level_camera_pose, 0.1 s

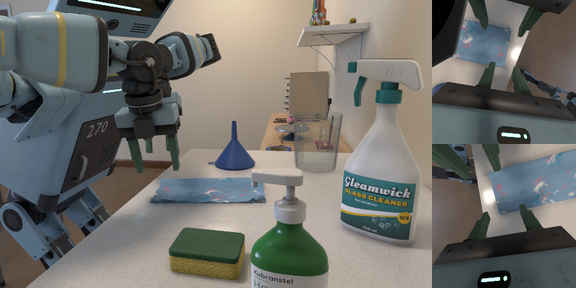R -126 183 583, 7 98 18, 100 -6 -6, 65. L -138 168 671, 5 93 -36, -99 9 8, 37. Camera 261, -1 24 97, 100 3 0
R469546396507598518600494494065 L466542418505593464401509508037

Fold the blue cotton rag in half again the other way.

R465551395508597521600493494038 L466550416504593462400506504037
